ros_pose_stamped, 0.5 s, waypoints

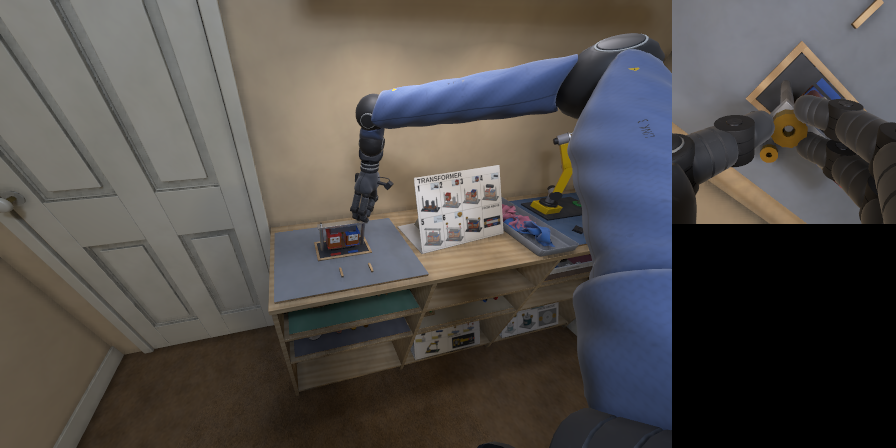R 801 -277 161, 0 0 -100, -66 75 0, 14, tips 0 -19 175, 15 16 176, -15 20 178. Camera 142 -25 629, 79 -17 -59, -21 -98 0
pose: {position: {x: 0.8007, y: -0.2767, z: 0.1610}, orientation: {x: 0.354, y: -0.935, z: -0.002, w: 0.000}}
gripper: {position: 0.0144}
thumb: {thumb_x: 0.0000, thumb_y: -0.0186, thumb_z: 0.1754}
index: {index_x: 0.0152, index_y: 0.0163, index_z: 0.1764}
middle: {middle_x: -0.0152, middle_y: 0.0203, middle_z: 0.1781}

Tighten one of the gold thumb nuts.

pose: {position: {x: 0.7979, y: -0.2759, z: 0.1614}, orientation: {x: -0.111, y: -0.994, z: 0.003, w: -0.001}}
gripper: {position: 0.0000}
thumb: {thumb_x: 0.0000, thumb_y: 0.0020, thumb_z: 0.1662}
index: {index_x: 0.0152, index_y: 0.0034, index_z: 0.1712}
middle: {middle_x: -0.0152, middle_y: 0.0009, middle_z: 0.1710}
